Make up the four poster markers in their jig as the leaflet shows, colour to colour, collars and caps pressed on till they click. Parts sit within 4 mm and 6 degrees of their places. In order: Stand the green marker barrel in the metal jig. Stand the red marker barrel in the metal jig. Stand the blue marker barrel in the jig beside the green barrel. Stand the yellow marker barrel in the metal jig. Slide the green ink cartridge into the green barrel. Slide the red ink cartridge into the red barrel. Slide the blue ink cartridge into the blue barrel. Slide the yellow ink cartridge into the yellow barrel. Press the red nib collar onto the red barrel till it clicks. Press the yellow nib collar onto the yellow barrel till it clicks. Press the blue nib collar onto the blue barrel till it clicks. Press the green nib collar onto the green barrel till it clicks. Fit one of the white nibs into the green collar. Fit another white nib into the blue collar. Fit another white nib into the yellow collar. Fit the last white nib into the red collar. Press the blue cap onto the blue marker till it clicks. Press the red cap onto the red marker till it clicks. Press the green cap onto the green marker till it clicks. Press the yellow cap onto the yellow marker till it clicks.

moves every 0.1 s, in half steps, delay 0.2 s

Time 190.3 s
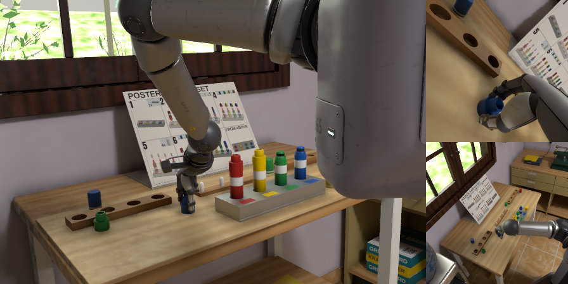C512 R482582473499600500462499593026t513518605i520557606m505556606r492534555e477480410

Ri497484495m499487495r500500498
R501496498r500500498
R501488498r500500498
R501478498
R501464498r500500498
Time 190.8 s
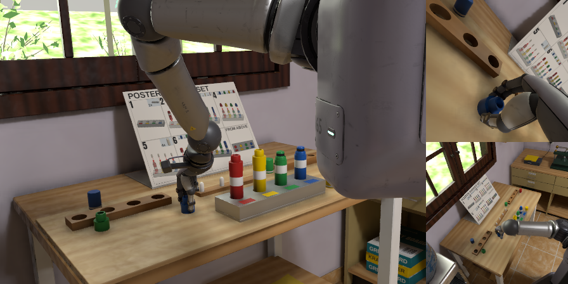C512 R482583473499600500462500593023t512520604i520556606m505555605r492534552e477480410

R499450497
R501434498
R501420498r500501498e526420493
R502406496
R502396496
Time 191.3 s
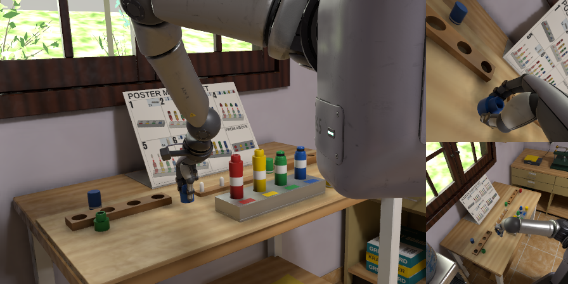C512 R482574473499600500462499593023t512520605i519556606m505555605r492534549e479473409

R507390499500498500500
R516392504500496500500t504529489r499501499e576396497
R541408512498494499500
R565430523498492499500
R588462530500490500500
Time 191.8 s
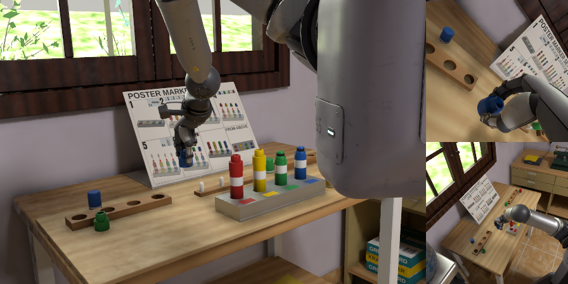C512 R483553473499600500461499592023t512520604i519556606m505555605r492535548e489452406

R599484536500490500500e557486550
R603498536501490498500e552500556
R603504536501490498500
R603502536500490500500
R603500536500490500500
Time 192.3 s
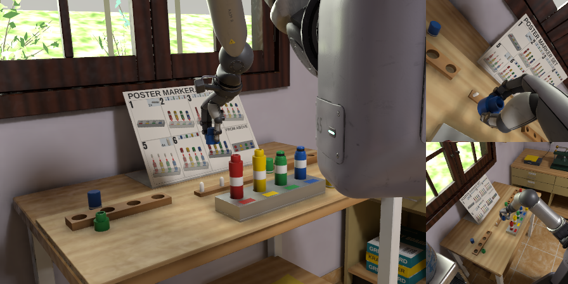C512 R501544480499600500455500589023t513520604i519557606m505555605r491536547e504443415

R601498535500490500500e534524552
R601496535501490498500e521534550
R600494537501490498500e523538551
R600496537501490498500
R599496536500492500500
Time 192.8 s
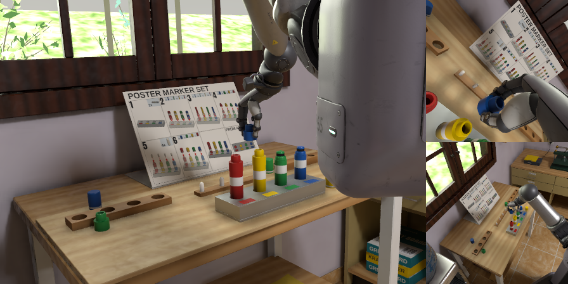C512 R523544489499600500448500585023t513520604i519557606m505555605r491536547e512447426

R593498533500492500500e536546548
R585498531500492500500e526552545
R576500526e526552541
R560510523e529544535
R545522517
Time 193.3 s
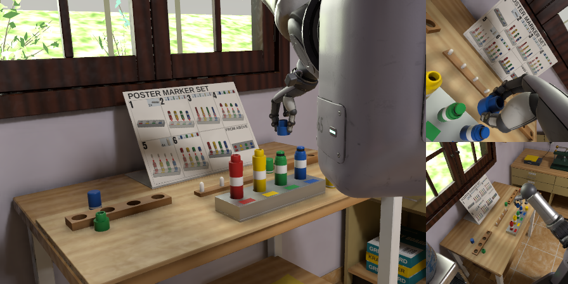C512 R542544497499600500443500582023t513520604i519557606m505555605r491536547e519456437

R527532509
R512534502
R503530499
R496522498
R496512498502498501500
